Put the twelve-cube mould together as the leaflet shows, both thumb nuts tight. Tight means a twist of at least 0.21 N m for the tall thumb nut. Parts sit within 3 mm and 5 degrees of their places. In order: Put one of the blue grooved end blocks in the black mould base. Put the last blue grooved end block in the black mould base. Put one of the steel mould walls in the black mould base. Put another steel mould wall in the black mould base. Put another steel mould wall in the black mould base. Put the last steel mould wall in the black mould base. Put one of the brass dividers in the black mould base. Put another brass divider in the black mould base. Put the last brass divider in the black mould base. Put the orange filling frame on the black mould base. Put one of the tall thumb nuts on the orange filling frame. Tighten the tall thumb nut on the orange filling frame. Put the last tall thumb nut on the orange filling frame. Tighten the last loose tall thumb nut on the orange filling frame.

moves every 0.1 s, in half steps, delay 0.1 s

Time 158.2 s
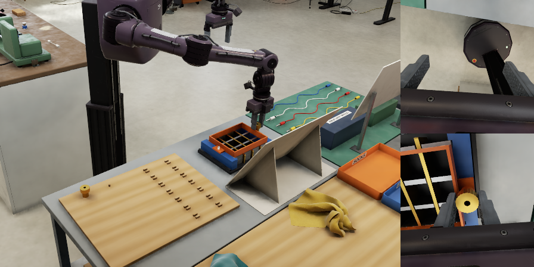C531 R572721624500600500581500559032e506632600 L528650665500600501429501430110e513566739

R496498501
hold
hold
hold
hold
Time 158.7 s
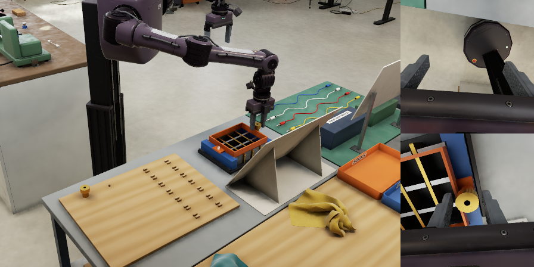C531 R572721624500600500585500553043e506632600 L528650665500600501429501430110e513566739

R497498500500452500500
R497498500500406500500
R496498501500390500500
R494498500500388500500e504468510
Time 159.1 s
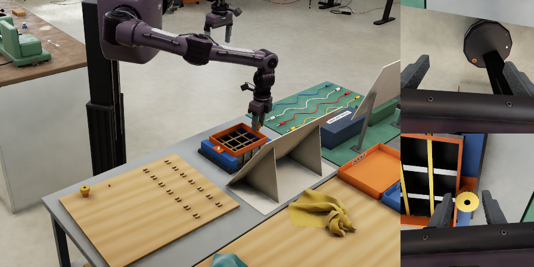C531 R572721624500600500543500590043e506630600 L528650665500600501429501430110e513566739

R494498500500388500500
R496498499500390500500
R497498500500390500500
R497498500500388500500
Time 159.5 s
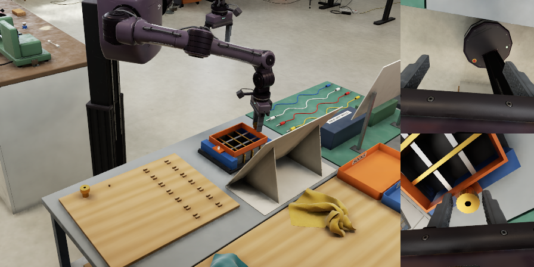C531 R572721624500600500460500592043e507624601 L528650665500600501429501430110e513566739

R497498500501388499500
R494498500501388499500
R496498499500390500500
R497498500500390500500e504500513
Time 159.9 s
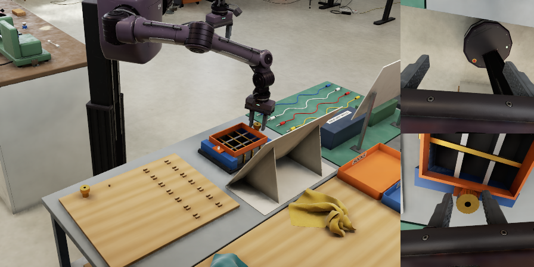C531 R572721624500600500408500540043e507620601 L528650665500600501429501430110e513566739

R497498503500390500500e503510508
R496500501500388500500e502506507 Le503500497
R496498501500388500500e503504508
R497496500501390499500e502502507 Le506498497
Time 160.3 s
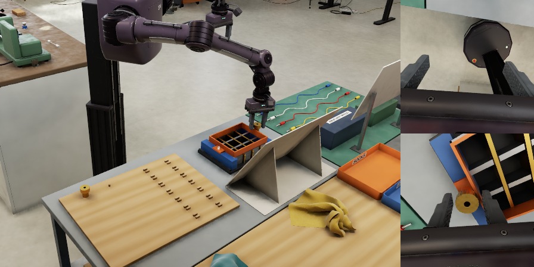C531 R572721624500600500414500449043e507619602 L528650665500600500429501430110e513567739

R496498499500388500500e503508506
R497496497499388499500e502504507 Le506496497
R494502500500388500500e503506508
R500496500501390499500e503504506
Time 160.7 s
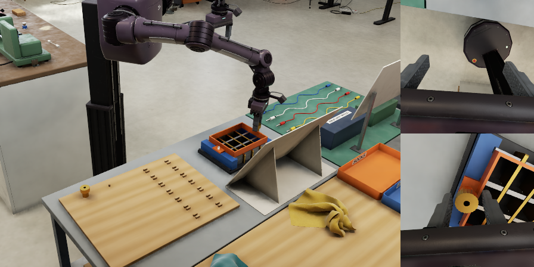C531 R572721624500600500483500402043e507619602 L528649665500600500429501430110e513566739

R497500500500390500500e503510508
R496498499500390500500e504504507
R494498500500388500500e502502507
R497498500500394500460e503506508
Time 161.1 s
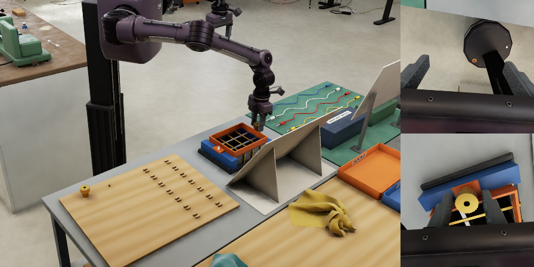C531 R572721624500600500562500422043e507619602 L528650665500600501429501430110e513566739

R497498500500426500460
R497498500500462500460
R496498499500484500500
R496498499500496500465
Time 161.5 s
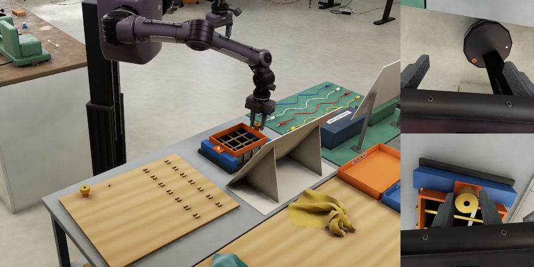C531 R572721624500600500586500449032e507618603 L528650665500600500429501430110e513566739

hold
hold
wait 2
R497498500500548500500
R497498500500594500500
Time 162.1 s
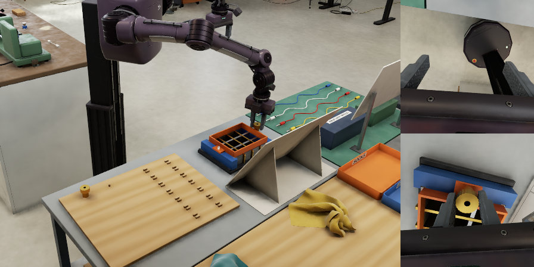C531 R572721624500600500579500438031e507619602 L528650665500600501429501430110e513566739

R497498500501610499500
R496498499501612499500
R496498499500612500500
R499498499500612500500
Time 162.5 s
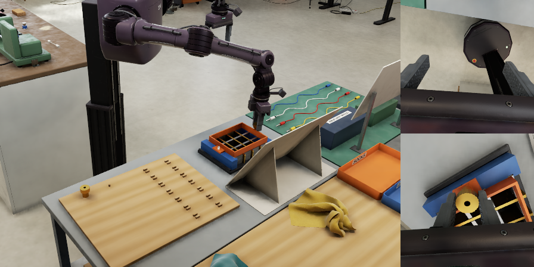C531 R572721624500600500516500401031e507624600 L528650665500600501429501430110e513566739

R499498499500612500500
R497498500500612500500e502514510
R499498499500612500500e499502510
R499498499500610500500e503500511
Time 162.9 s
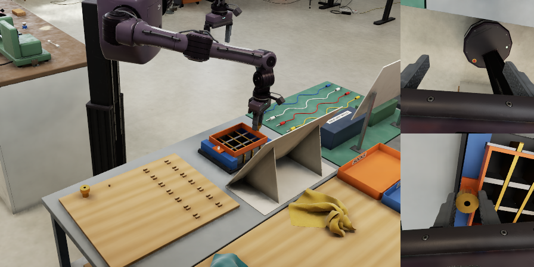C531 R572721624500600500436500423031e506628600 L528650665500600500429501430110e513566739

R499498499500610500500e500500508
R499498499499612499500e502504507
R499500499499612499500e503504508
R499500499500612500500e503502511
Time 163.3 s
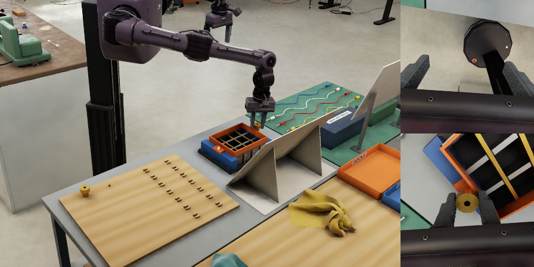C531 R572721624500600500400500497031e506628600 L528650665500600501429501430110e513566739

R499500499500612500500
R499500499500612500500e500504508
R499500499500610500500e502498510
R499500499500610500500e502498510
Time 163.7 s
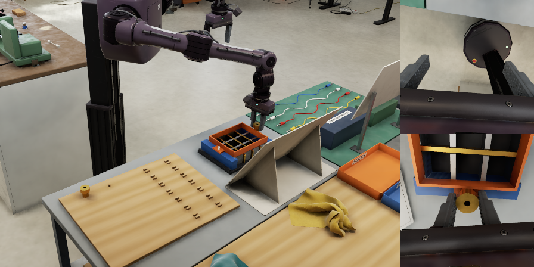C531 R572721624500600500440500580031e506628600 L528650665500600501429501430110e513566739

R499500499500612500500
R499500499500612500500e502504510
R499500499500612500500
R499498499500610500500
